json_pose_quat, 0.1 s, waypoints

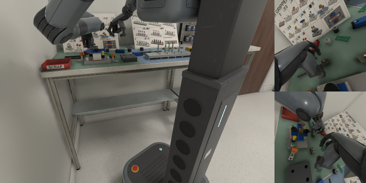R 511 -29 987, 1 1 -100, 89 46 1, 21, tips 17 21 108, 26 72 109, 6 44 75, -13 40 67. L 644 101 891, -1 0 -100, -97 24 1, 20, tips 17 -21 108, 26 -71 109, 6 -44 76, -13 -40 66. Base. Camera -278 454 1104, 68 -55 -48, -63 -78 1
{"right": {"position": [0.511, -0.029, 0.987], "rotation": [0.000, 0.518, 0.855, 0.005], "gripper": 0.021, "thumb": [0.017, 0.021, 0.108], "index": [0.026, 0.072, 0.109], "middle": [0.006, 0.044, 0.075], "ring": [-0.013, 0.040, 0.067]}, "left": {"position": [0.644, 0.101, 0.891], "rotation": [0.004, 0.618, -0.786, -0.002], "gripper": 0.020, "thumb": [0.017, -0.021, 0.108], "index": [0.026, -0.071, 0.109], "middle": [0.006, -0.044, 0.076], "ring": [-0.013, -0.040, 0.066]}, "base": [0.000, 0.000, 0.000]}

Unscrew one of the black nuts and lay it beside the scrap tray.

{"right": {"position": [0.511, -0.028, 0.987], "gripper": 0.020}, "left": {"position": [0.644, 0.101, 0.925], "rotation": [0.003, 0.618, -0.786, -0.001], "index": [0.026, -0.072, 0.109], "ring": [-0.013, -0.041, 0.065]}}
